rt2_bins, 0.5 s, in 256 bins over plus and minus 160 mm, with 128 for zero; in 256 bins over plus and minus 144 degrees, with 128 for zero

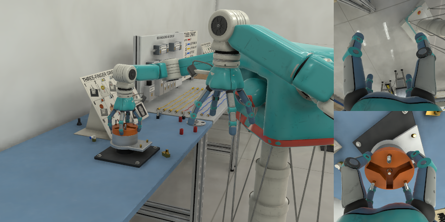R 536 -190 109, 0 0 -100, 27 96 0, 91, tips 0 -53 123, 54 0 123, 0 51 123, -50 0 123. L 339 366 305, 0 0 -100, 0 -100 0, 126, tips 0 73 123, 73 0 123, 0 -73 123, -73 0 123. Base. Camera 598 1110 536, -17 -95 -26, -99 16 3

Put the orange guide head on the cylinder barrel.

0 128 127 127 128 128 128 60 128 103 131 164 128 135 130 163 135 94 128 136 128 128 128 128 128 128 0 128 128 128 128 128 128 128 128 128 128 128 128 128 128 128
